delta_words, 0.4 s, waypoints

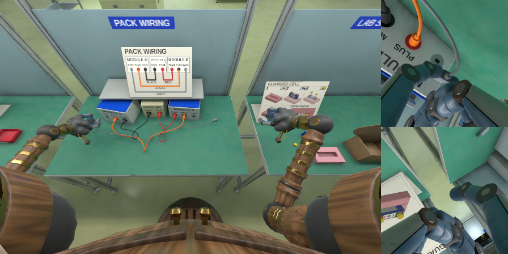R 443 673 515, -30 70 65, -30 -72 63, 0, tips 0 35 115, 25 0 179, -1 -8 139, -25 0 179. L -627 771 553, 16 69 71, -18 73 -66, 0, tips 0 -34 114, 16 -1 180, -1 8 139, -17 2 181. Base. Head 0 56. Camera 877, 0 83 56, 100 0 0

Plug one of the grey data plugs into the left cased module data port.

R away 1t500500506i501500500m501492488r500500500 L right 8 down 36 away 20 tipnear 1 cw 3 tipleft 5t500500506i488501494m500508488r512498495 B500501500
